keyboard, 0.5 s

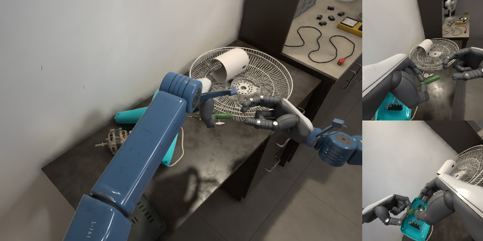R 227 663 613, -100 1 -2, -2 -1 100, 38, tips 22 37 177, 34 96 178, 9 96 178, -14 57 94, -31 56 85. L 108 670 603, 34 94 0, 1 0 -100, 0, tips 25 -50 155, 26 -79 157, 9 -64 90, -15 -61 80, -31 -60 73. Camera 1636, 1 75 66, 100 -2 0

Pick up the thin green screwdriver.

R> a30 r3 s8 q1 l1 L> x1 thumb -1 3 2 index -1 -3 2
